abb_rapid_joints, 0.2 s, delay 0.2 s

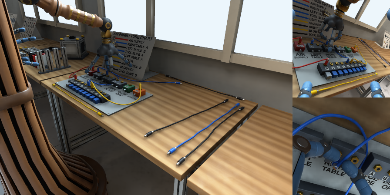R joints -89 54 113 86 -53 -69 100, 499 77 73, 0 0 -100, -36 -93 0, 12, tips 0 -16 163, 146 0 157, 0 16 163, -143 0 160. L joints 13 -56 33 98 126 -90 33, 123 298 244, 84 -55 2, -19 -26 95, 195, tips 0 110 179, 110 0 179, 0 -109 179, -109 0 179. Torso joints 622. Camera -220 -1006 505, 63 64 -44, 72 -70 0
T_ROB_R: MoveAbsJ [-89.3,54.4,112.7,85.7,-53.4,-69.2,100.4], vmax, fine, tool0;
T_ROB_R: g_MoveTo 12.1;
T_ROB_R: Set_thumb [0.0,-15.9,163.3];
T_ROB_R: Set_index [146.1,-0.2,157.0];
T_ROB_R: Set_middle [-0.3,15.8,162.9];
T_ROB_R: Set_ring [-143.4,0.2,159.9];
T_ROB_L: MoveAbsJ [13.1,-55.8,32.9,98.0,125.8,-89.7,33.5], vmax, fine, tool0;
T_ROB_L: g_MoveTo 195.4;
T_ROB_L: Set_thumb [0.0,109.8,178.6];
T_ROB_L: Set_index [110.1,0.0,178.6];
T_ROB_L: Set_middle [0.0,-109.4,179.4];
T_ROB_L: Set_ring [-109.3,0.0,179.3];
Set_torso [622.1];

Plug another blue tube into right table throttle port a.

T_ROB_R: MoveAbsJ [-90.0,55.4,112.4,87.9,-53.9,-70.6,99.7], vmax, fine, tool0;
T_ROB_R: g_MoveTo 11.7;
T_ROB_R: Set_thumb [0.0,-15.9,163.4];
T_ROB_R: Set_index [145.9,-0.2,157.0];
T_ROB_R: Set_middle [-0.3,15.4,162.9];
T_ROB_R: Set_ring [-146.4,0.2,157.0];
T_ROB_L: Set_thumb [0.0,110.3,178.7];
T_ROB_L: Set_index [110.2,0.0,178.5];
T_ROB_L: Set_middle [0.0,-109.8,179.2];
T_ROB_L: Set_ring [-109.9,0.0,179.5];
